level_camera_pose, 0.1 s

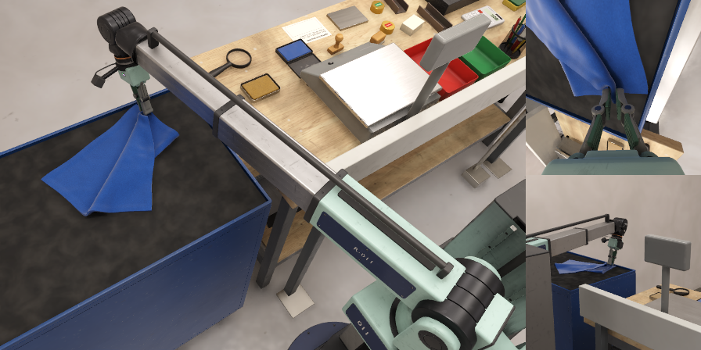R -193 999 847, 24 93 -28, -60 38 70, 8. Base. Camera 1117, 10 83 55, 99 -12 0
R452750462524593472440538570008 B500500500

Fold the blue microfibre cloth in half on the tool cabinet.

R451751463525593472437538568007
